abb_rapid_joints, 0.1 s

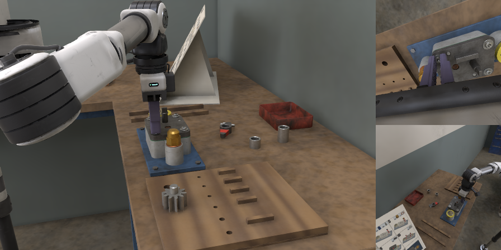R joints 82 96 -70 144 -70 96 -110, 510 -41 80, 0 0 -100, 10 100 0, 9. Torso joints 479. Base. Camera 400 -822 383, 21 91 -36, 97 -24 -3
MoveAbsJ [81.7,96.4,-70.2,143.7,-70.2,96.2,-110.3], vmax, fine, tool0;
g_MoveTo 9.1;
Set_torso [479.0];
Set_base [0.0,0.0,0.0];

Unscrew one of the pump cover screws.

MoveAbsJ [81.5,95.8,-70.7,143.9,-70.9,96.3,-115.1], vmax, fine, tool0;
g_MoveTo 0.0;
Set_torso [480.6];
Set_base [0.1,0.0,0.0];
